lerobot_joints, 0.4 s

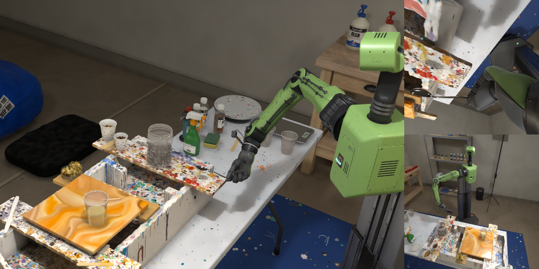R joints -58 79 85 43 -125, 315 -429 251, 76 65 -2, -14 13 -98, 0, tips 14 41 124, 17 51 125, 6 45 63, -10 43 56. Torso joints 860. Camera 940 1185 1473, -26 -82 -52, -96 25 8
{"j1.pos": -57.7, "j2.pos": 79.2, "j3.pos": 84.5, "j4.pos": 43.1, "j5.pos": -124.9, "grip.pos": 0, "thumb_x.pos": 14.3, "thumb_y.pos": 40.8, "thumb_z.pos": 123.6, "index_x.pos": 16.9, "index_y.pos": 51.1, "index_z.pos": 125.2, "middle_x.pos": 6.0, "middle_y.pos": 45.0, "middle_z.pos": 63.1, "ring_x.pos": -10.2, "ring_y.pos": 42.5, "ring_z.pos": 56.2, "t1.pos": 859.5}

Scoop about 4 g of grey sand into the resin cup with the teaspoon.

{"j1.pos": -56.7, "j2.pos": 79.1, "j3.pos": 83.3, "j4.pos": 43.5, "j5.pos": -124.3, "grip.pos": 0, "thumb_x.pos": 19.7, "thumb_y.pos": 73.0, "thumb_z.pos": 106.3, "index_x.pos": 23.5, "index_y.pos": 19.2, "index_z.pos": 105.6, "middle_x.pos": 6.0, "middle_y.pos": 45.0, "middle_z.pos": 63.0, "ring_x.pos": -10.2, "ring_y.pos": 42.6, "ring_z.pos": 56.1, "t1.pos": 860.8}
